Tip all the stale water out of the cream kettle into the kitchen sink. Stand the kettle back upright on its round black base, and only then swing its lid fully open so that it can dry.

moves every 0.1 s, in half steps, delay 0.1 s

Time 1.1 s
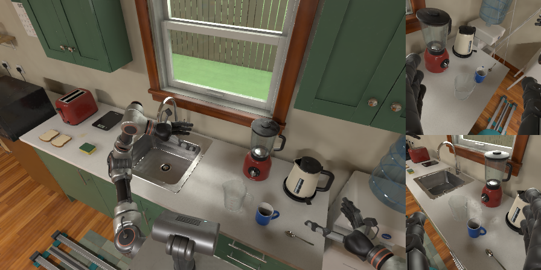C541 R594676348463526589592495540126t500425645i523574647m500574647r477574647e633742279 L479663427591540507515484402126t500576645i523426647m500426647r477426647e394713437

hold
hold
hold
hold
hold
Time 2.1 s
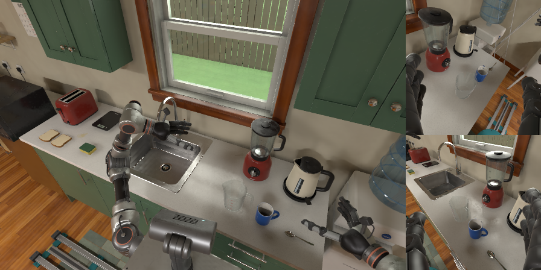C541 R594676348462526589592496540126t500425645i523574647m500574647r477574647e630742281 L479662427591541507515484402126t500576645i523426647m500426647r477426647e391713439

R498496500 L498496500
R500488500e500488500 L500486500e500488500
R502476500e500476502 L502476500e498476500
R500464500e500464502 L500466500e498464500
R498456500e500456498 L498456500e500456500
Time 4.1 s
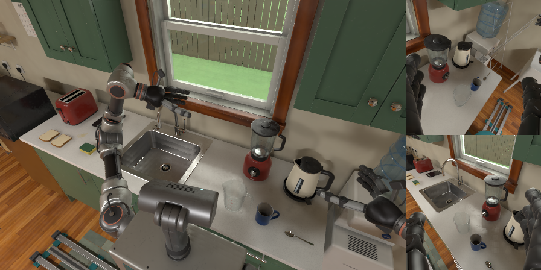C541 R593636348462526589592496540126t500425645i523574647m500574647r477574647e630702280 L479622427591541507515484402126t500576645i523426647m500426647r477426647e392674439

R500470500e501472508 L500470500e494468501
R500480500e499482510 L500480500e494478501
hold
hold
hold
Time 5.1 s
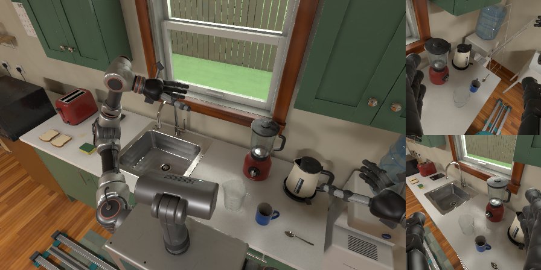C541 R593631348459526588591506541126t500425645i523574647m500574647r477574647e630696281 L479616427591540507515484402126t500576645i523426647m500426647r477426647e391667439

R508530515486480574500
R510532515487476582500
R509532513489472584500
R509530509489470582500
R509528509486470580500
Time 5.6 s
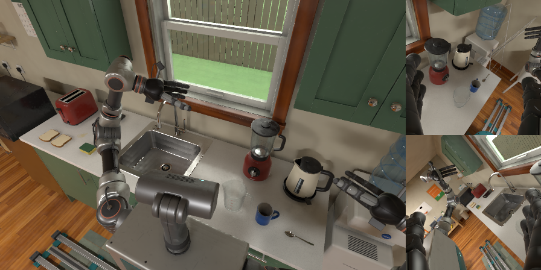C541 R595639352433495574552567553126t500425645i523574647m500574647r477574647e624721295 L479616427591541507515484402126t500576645i523426647m500426647r477426647e391666439

R511528513486468580500
R513530513486466580500
R516530514484464578500
R516530514480462577500
R518530514478460575500
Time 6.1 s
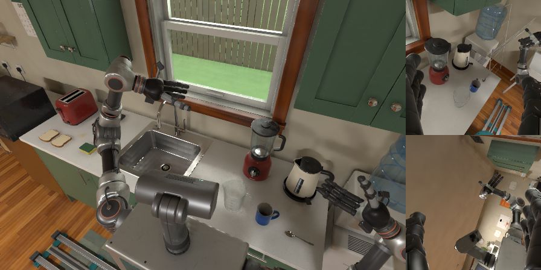C541 R599646355433450555474585546126t500425645i523574647m500574647r477574647e606747304 L479616428591541507515484402126t500576645i523426647m500426647r477426647e391666439

R522532514478460575500
R522534518476460573500
R524536520471458571500
R526538519471456571500
R528540521471458569500
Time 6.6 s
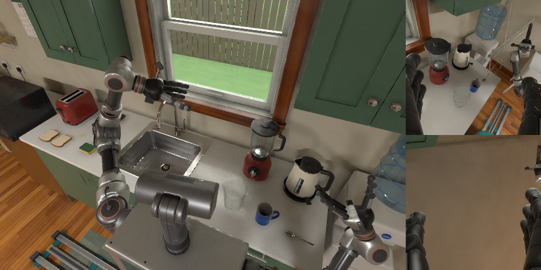C541 R605655359459423549413549505126t500425645i523574647m500574647r477574647e587763301 L479616427591541507515484402126t500576645i523426647m500426647r477426647e391666439

R529542523471456569500
R531546523471456569500
R531550525471456569500
R531550527471456571500
R531554527474458573500
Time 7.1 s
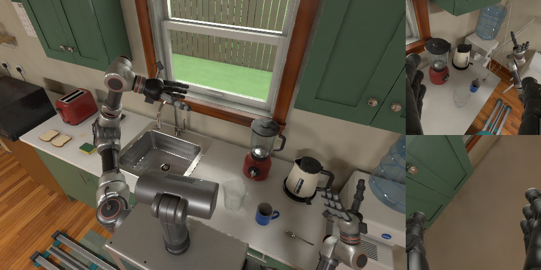C541 R615667366490421560410481460126t500425645i523574647m500574647r477574647e576768287 L479616427591540507515484402126t500576645i523426647m500426647r477426647e391667439

R529558527476460573500
R529560527478460573500
R529562529480462575500
R527564527482464578500
R525566525484466580500
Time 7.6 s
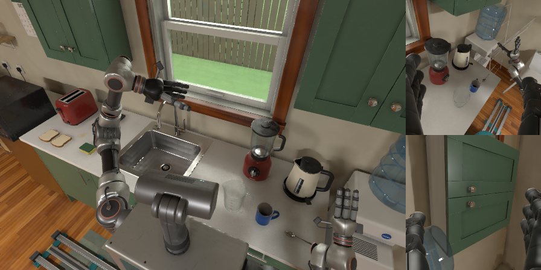C541 R624684374515437576467424444126t500425645i523574647m500574647r477574647e575766272 L479616427591540507515484402126t500576645i523426647m500426647r477426647e391667439

R523568526487470582500
R523570524489474584500
R520570522493478583500
R520572520495482585500
R518572518497486587500
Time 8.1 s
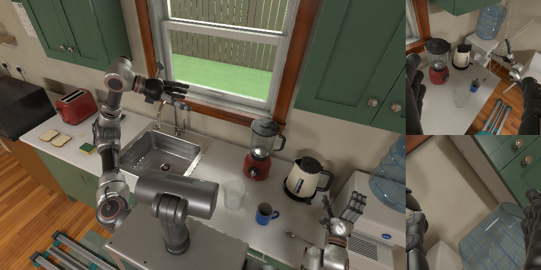C541 R630704380533464587546425452126t500425645i523574647m500574647r477574647e572766266 L479616427591540507515484402126t500576645i523426647m500426647r477426647e391666439

R516572516499492587500
R516570514503496586500
R513568513505500584500
R509556509503502568500
R507540505503504550500
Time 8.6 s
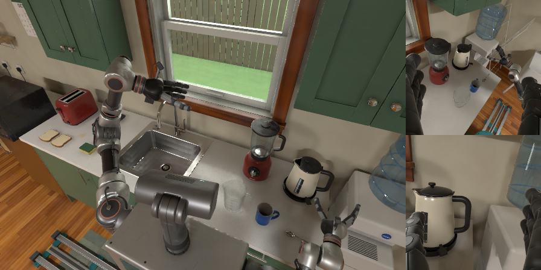C541 R635724385545493589588485455126t500425645i523574647m500574647r477574647e560773279 L479616427591541507515484402126t500576645i523426647m500426647r477426647e391666439

R504522502501504526500
R502506500499502508500
hold
hold
R503504506t500503500i500497500m500497500r500497500e510502499
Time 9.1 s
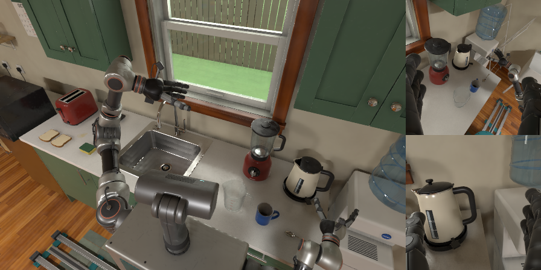C541 R635728385547500588588500453126t500425645i523574647m500574647r477574647e556775285 L479616427591540507515484402126t500576645i523426647m500426647r477426647e391666439

R508508515t500508500i500492500m500492500r500492500e513502505
R513512525t500512500i500488500m500488500r500488500e512502517
R518516534500498500500t500510500i500489500m500489500r500489500e513500525
R523520542t500508499i500489499m500489499r500489499
R525524548t500507500i500489500m500489500r500489500
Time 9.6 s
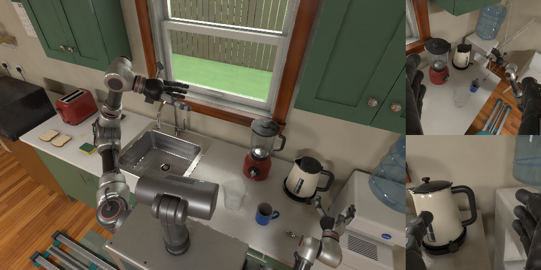C541 R639731391546500589589500454106t500436646i523560647m500560647r477560647e559775288 L479616427591540507515484402126t500576645i523426647m500426647r477426647e391667439

R525524548t500506500i500489500m500489500r500489500
R523524546500498500500t500507500i500488500m500488500r500488500
R523524546t500508500i500489500m500489500r500489500
R525524548t500508499i500488500m500488500r500488500 L500500500
R525524548t500509499i500488500m500488500r500488500
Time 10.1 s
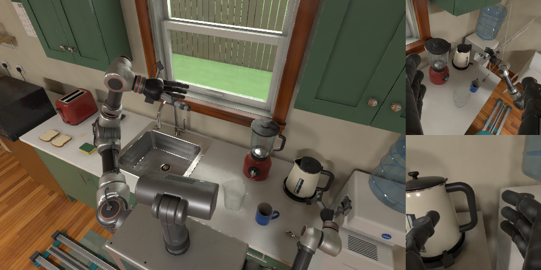C541 R646738404545500589589500455080t500446646i523543647m500543647r477543647e564774298 L479616427591540507515484402126t500576645i523426647m500426647r477426647e391667439

R523524546500498500500t500510500i500489500m500489500r500489500
R523524546t500510500i500495500m500495500r500495500
R525524546t500510500i500496500m500496500r500496500
R523522544t500511500
R520518538t500501500i500499500m500499500r500499500
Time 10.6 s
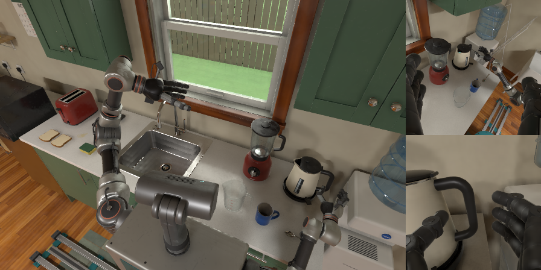C541 R653745417544500590590500456055t500459645i523532647m500532647r477532647e569772307 L479616427591541507515484402126t500576645i523426647m500426647r477426647e391667439

R515514527498498500500t500506499i500495499m500495499r500495499
R508508515t500502500i500499500m500499500r500499500
R503504506500500500500t500505500
Rt500502500i500501500m500501500r500501500
Rt500510498i500496499m500496499r500496499
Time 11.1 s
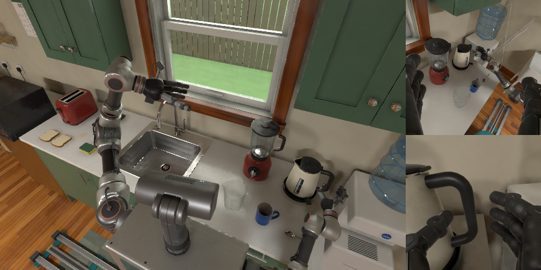C541 R656747422544500590590500456047t500465645i523530647m500530647r477530647e573770311 L479616427591540507515484402126t500576645i523426647m500426647r477426647e391667439

Rt500503500i500501500m500501500r500501500
R500500502
R503500506
R505502512
R511502523
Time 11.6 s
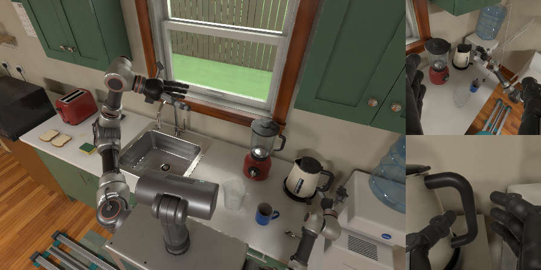C541 R656747423544500590590500456044t500468645i523530647m500530647r477530647e573770312 L479616427591540507515484402126t500576645i523426647m500426647r477426647e391667439

R514502533
R516502538
R516504540
R518502540
R520500538
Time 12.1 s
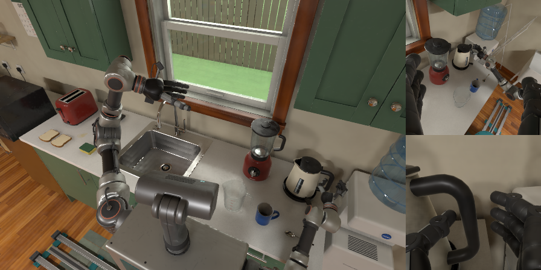C541 R660748433544500590590500456045t500468645i523530647m500530647r477530647e576766320 L479616428591541507515484402126t500576645i523426647m500426647r477426647e391667439

R520502538
R520502540
R520500540
R520500538
R518500536
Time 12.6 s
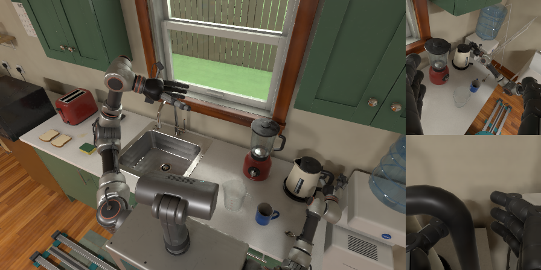C541 R666748444544500590590500456045t500468645i523530647m500530647r477530647e582760329 L479616427591540507515484402126t500576645i523426647m500426647r477426647e391667439

R516500535
R513500531
R511500527
R506500521
R503500514
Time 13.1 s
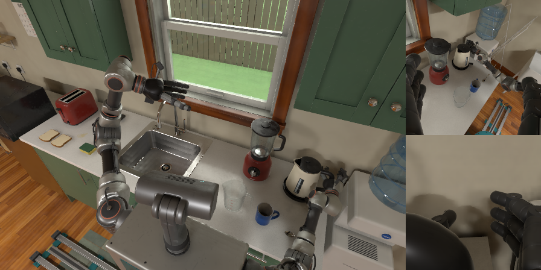C541 R670748453544500590590500456045t500468645i523530647m500530647r477530647e587753336 L479616427591540507515484402126t500576645i523426647m500426647r477426647e391667439

hold
R500500502
hold
hold
hold
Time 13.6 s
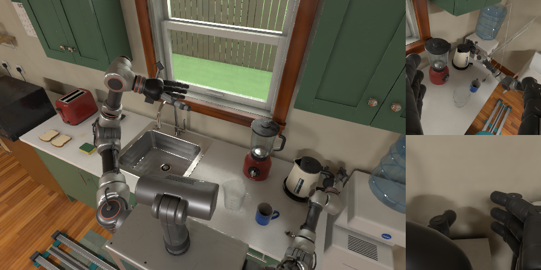C541 R670748454544500590590500456045t500468645i523530647m500530647r477530647e588752338 L479616427591540507515484402126t500576645i523426647m500426647r477426647e391667439

hold
Rt500510502i500497502m500497502r500497502
Rt500532503i500490506m500490506r500490506
Rt500552496i500484508m500484508r500484508
Rt500563483i500483506m500483506r500483506
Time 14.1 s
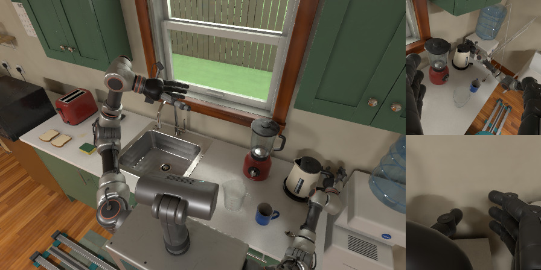C541 R670748454544500590590500456026t500483648i523527651m500527651r477527651e588752338 L479616427591540507515484402126t500576645i523426647m500426647r477426647e391667439

Ri500486503m500485503r500485503
Rm500490500r500491500
Rt500517489i500495499m500490499
Rt500510493i500467485m500460488r500467484
Rt500506493i500437430m500419435r500437427
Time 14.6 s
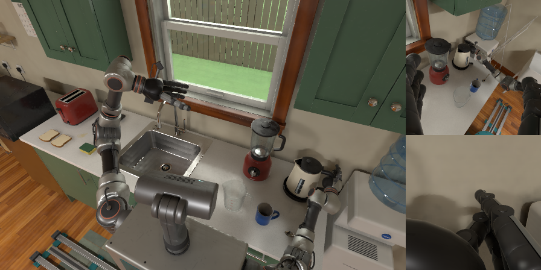C541 R670748454544500590590500456000t500518644i523509655m500529658r477509655e587752339 L478616428591540507515484402126t500576645i523426647m500426647r477426647e391667439

Rt500497492i500464380m500436379r500465377
Rt500496491i500513384m500467366r500516383
Rt500499489i500542430m500475367r500540430
Rt500505490i500534475r500532474
Rt500510490i500536477r500535475
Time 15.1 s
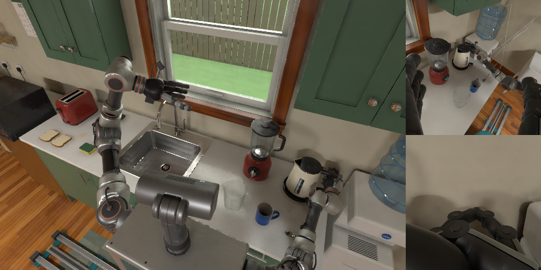C541 R671748454544500590590500456000t500494644i523461544m500502650r477461544e587751338 L479616427591541507515484402126t500576645i523426647m500426647r477426647e391667439

Rt500514491i500540477r500538475
R498498500t500518490i500543478r500542475
R498494500t500521491i500546479r500545476
R498488500500500502500t500523488i500548480r500548477
R498476500502500504500t500525488i500549479r500549476
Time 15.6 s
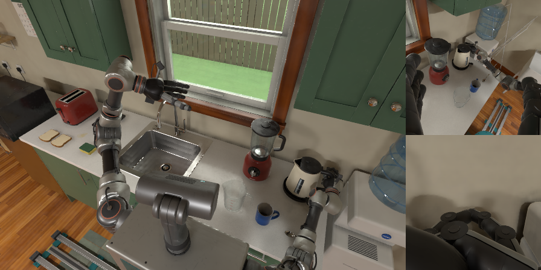C541 R670748454543500590590500457000t500490641i523461542m500498647r477461542e588751338 L479616428591541507515484402126t500576645i523426647m500426647r477426647e391667439

R498460498503500506500t500526487i500550479r500550476
R499444494503498508500t500528485i500551479
R501432488503498510500
R498416480501498512500t500530483e499496506
R493412473500498514500t500530484e498498504
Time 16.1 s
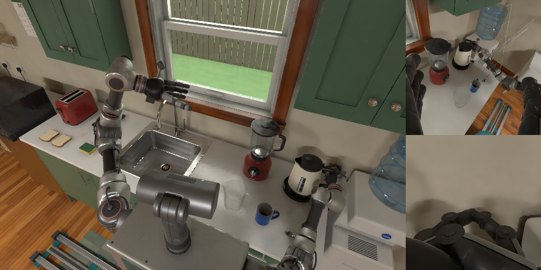C541 R670737453543497590590500457000t500491641i523460539m500498647r477461541e587752338 L479616428591541507515484402126t500576645i523426647m500426647r477426647e391667439

R490412463500500514500t500531482
R485420453500500514500t500529485
R478426444
R473434435t500529484
R466444425t500527487
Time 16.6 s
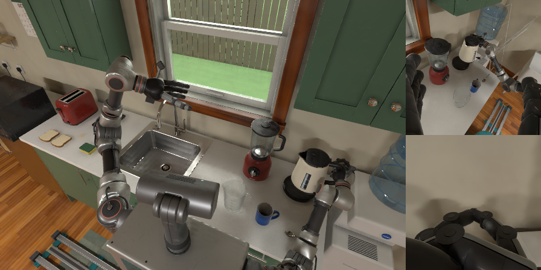C541 R666716441543497590590502458000t500492641i523460539m500500648r477461541e586754335 L479616428591541507515484402126t500576645i523426647m500426647r477426647e391667439

R463452419t500527485
R461466418t500526487
R461478422e491524451
R466488431
R473492440t500525488
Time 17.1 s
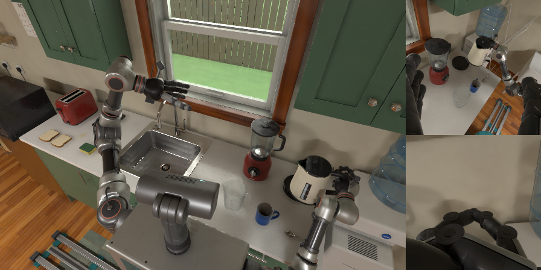C541 R656708419543497590590502457000t500493642i523460539m500500648r477461541e583762322 L479616428591541507515484402126t500576645i523426647m500426647r477426647e391667439

R481496458
R487496477t500525489
R493496491
Rt500524489
R498496500498500516500t500523490
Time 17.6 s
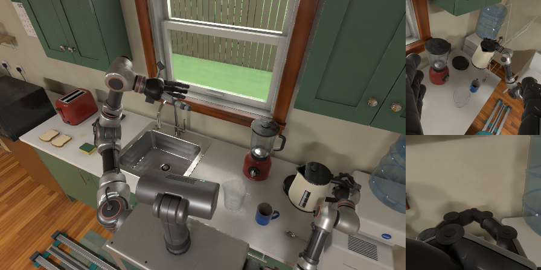C541 R653708411542497590591502458000t500493642i523460539m500500648r477461541e581765314 L479616428591541507515484402126t500576645i523426647m500426647r477426647e391667439

R498496498498500520500
R498494498496500519500
R498494498496500517500
R498494498498500516500
hold
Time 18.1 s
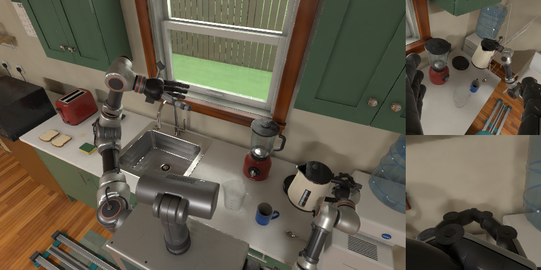C541 R653708411543499590590506457000t500492642i523460539m500500648r477461541e580765315 L479616428591541507515484402126t500576645i523426647m500426647r477426647e391667439

hold
B500503500
R498494500498498514500 B500509500
R496492500 B500517500
B500524500
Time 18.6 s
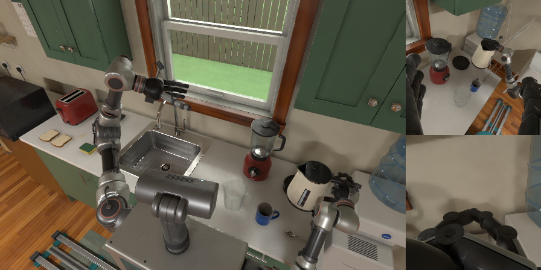C541 R651709412542499591591507458000t500492642i523460539m500500648r477461541e579765316 L478616428591541507515484402126t500576645i523426647m500426647r477426647e390667440

B500530500
B501536500
B501542500
R498496500496502515500 B500547500
B500552500
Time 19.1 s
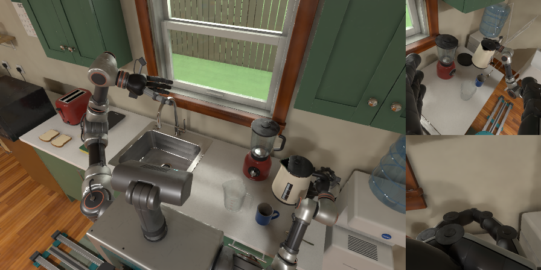C541 R634708421542500591591507458000t500492642i523460539m500500648r477461541e564765324 L460616437591541507515484402126t500576645i523426647m500426647r477426647e374667448

R492490499497500512500 B500557500
B501561500
B501564501
B500567501
B501569500
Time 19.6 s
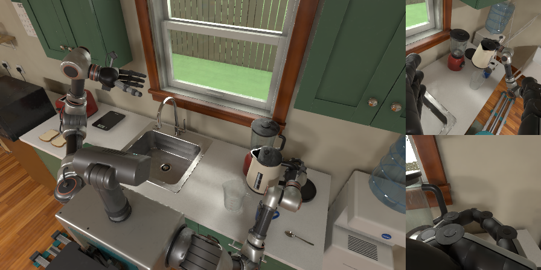C541 R603708436542500591590507458000t500492642i523460539m500500648r477461541e535765338 L430616452591541508515484402126t500576645i523426647m500426647r477426647e345667461

B501570500
B500571500
B501572500
B501571500
B500570500
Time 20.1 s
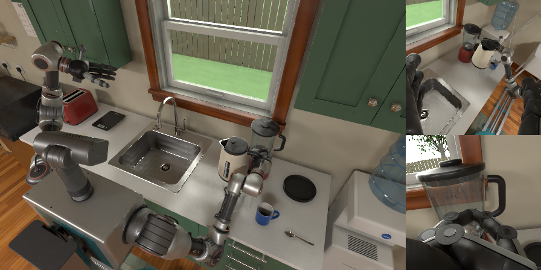C541 R568708453542500591590507458000t500492642i523460539m500500648r477461541e500765356 L395616469591541508515484402126t500576645i523426647m500426647r477426647e310667479

B501568500
B501566500
B500563500
B501559500
B501555501
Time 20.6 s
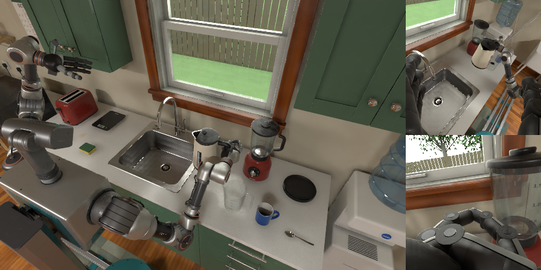C541 R535708469542500591590507458000t500492642i523460539m500500648r477461541e467765372 L362616485591541507515484402126t500576645i523426647m500426647r477426647e277667495

B500551501
B501545500
B501539500
B500534500
B500528500
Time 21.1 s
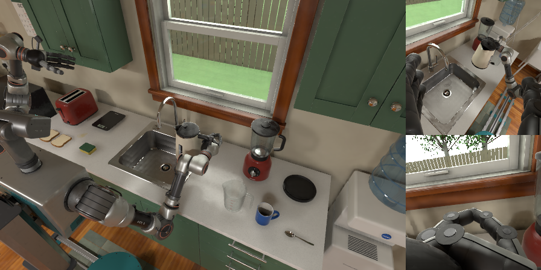C541 R512708481542500591590507458000t500492642i523460539m500500648r477461541e443765384 L339616497591540508515484402126t500576645i523426647m500426647r477426647e253667507

B500521500
B500514500
B500508500
hold
hold
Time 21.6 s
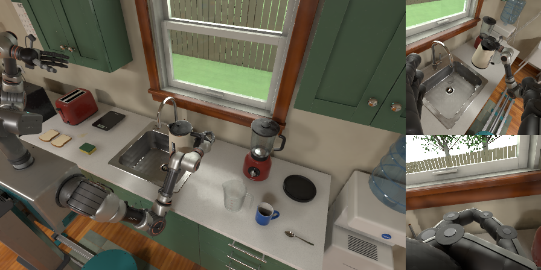C541 R504708485542500591590507458000t500492642i523460539m500500648r477461541e433765389 L331616501591540508515484402126t500576645i523426647m500426647r477426647e243667511

hold
hold
hold
hold
hold
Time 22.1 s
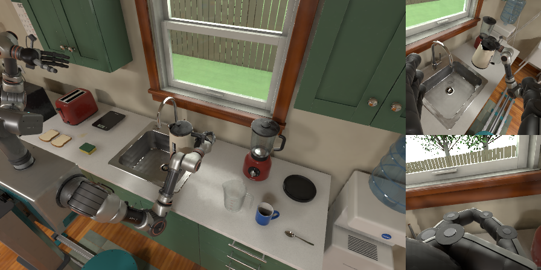C541 R505708484542500591590507458000t500492642i523460539m500500648r477461541e433765389 L331616500591541508515484402126t500576645i523426647m500426647r477426647e243667511

hold
hold
R494490499495500511500
R488486497494500505500
R480480498492500497500
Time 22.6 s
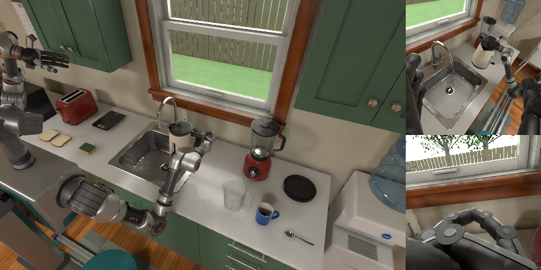C541 R504708484542500591591505458000t500492642i523460539m500500648r477461541e433765389 L331616500591541508515484402126t500576645i523426647m500426647r477426647e243667511

R472474499487500491500
R464470500484498486500
R462468500484498482500
R460470500482500480500
R456474505482500482500
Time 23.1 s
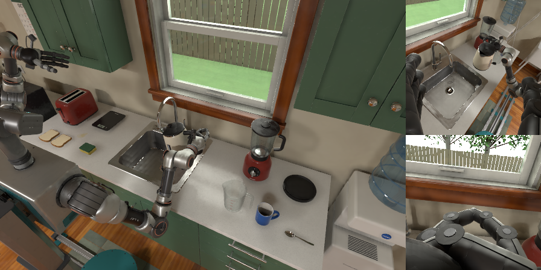C541 R496702485542500591589479459000t500492642i523460539m500500648r477461541e436764386 L331616500591541508515484402126t500576645i523426647m500426647r477426647e243667511

R453484511482498480500
R449492516482498480500
R448500520482498478500
R446506522482498478500
R446510524482500478500
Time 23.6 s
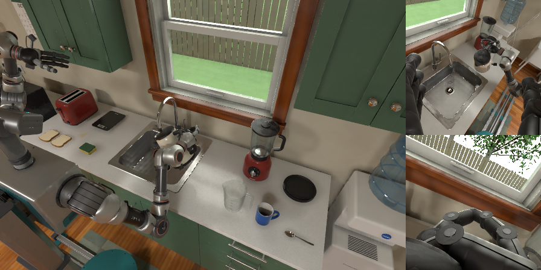C541 R483701489543501590577448464000t500492642i523460539m500500648r477461541e437764385 L331616500591541508515484402126t500576645i523426647m500426647r477426647e243667511

R444510524482500478500
R444512524481498476500
R446514522482498478500
R454514519482498480500
R460510516484498484500
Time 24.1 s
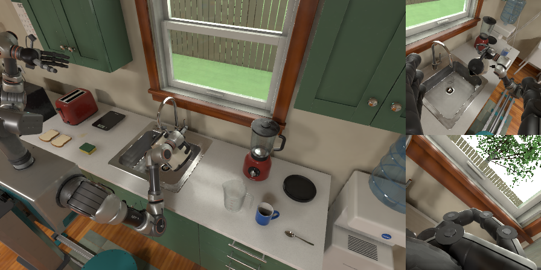C541 R469706496543502590559424473000t500492642i523460539m500500648r477461540e434765386 L331616500591541508515484402126t500576645i523426647m500426647r477426647e243667511

R465508514487500487500
R471508513485500488500
R473506513484498486500
R473504511487498487500
R473506509487500487500
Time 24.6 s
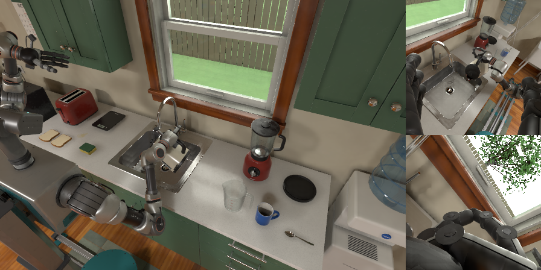C541 R460709500543501590544412480000t500492642i523460539m500500648r477461540e432766386 L331616500591541508515484402126t500576645i523426647m500426647r477426647e243667511

R471506509485500488500
R473506511485500488500
R473506511485500488500
R471508511484498486500
R471508511484498486500
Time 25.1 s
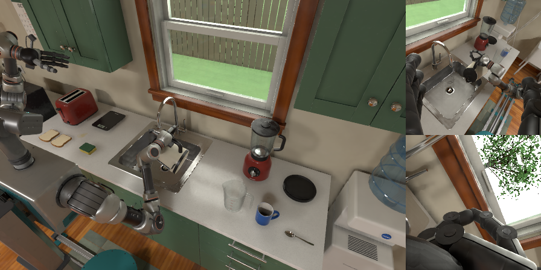C541 R453712504543502590531406487000t500492642i523460539m500500648r477461540e431766388 L331616500591541508515484402126t500576645i523426647m500426647r477426647e243667511

R473510511486500485500
R471510511486500485500
R471510511484500486500
R471508511484500486500
R473506511484500486500
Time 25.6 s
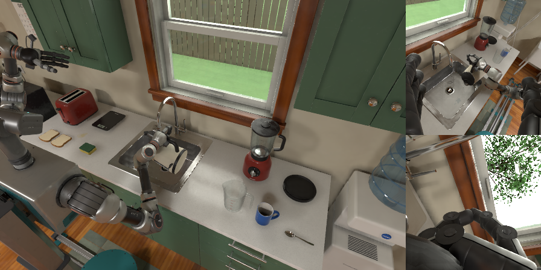C541 R446716507544502590516401494000t500492642i523460539m500500648r477461539e429767389 L331616500591541508515484402126t500576645i523426647m500426647r477426647e243667511

R473504511485500488500e487504513
R471502511484500486500e487504513
R469500513484500486500e502498516
R471498513484500486500e510496517
R471496513484500484500e510496519
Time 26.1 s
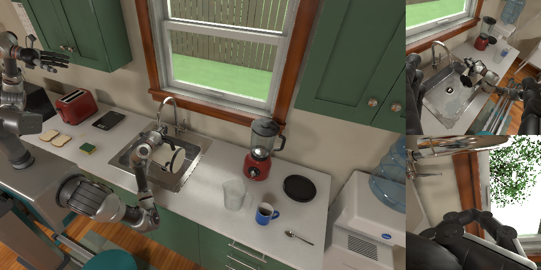C541 R438719511544502590502400501000t500492642i523460539m500500648r477461539e425767392 L331616500591541508515484402126t500576645i523426647m500426647r477426647e243667511

R471496511484500484500e508496519
R471498511484500484500e508494519
R471496511484500484500e510494519
R471496513484500484500e506494521
R471498513484500484500e502494522
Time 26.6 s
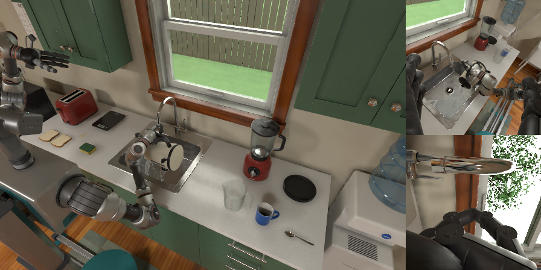C541 R431719514544501590488401507000t500492642i523460539m500500648r477461539e425766396 L331616500591541508515484402126t500576645i523426647m500426647r477426647e243667511

R469496513484500484500e502494522
R471496513484500484500e503492524
R471498513484502484500e502494522
R471498511484502484500e500494522
R471496511486500483500e500492520
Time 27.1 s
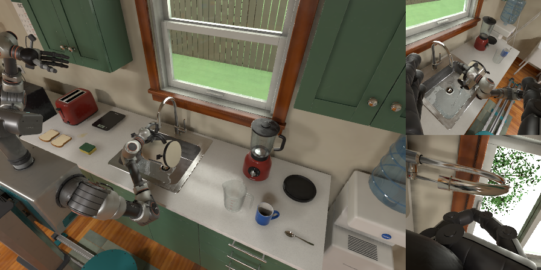C541 R423719518544502590474405515000t500492642i523460539m500500648r477461539e424765401 L331616500591541508515484402126t500576645i523426647m500426647r477426647e243667511

R473496511486500485500e500494520
R479496510487500487500e502494518
R485498508489500489500e503496512
R490498503491500491500e503496508
R494498501e505498506
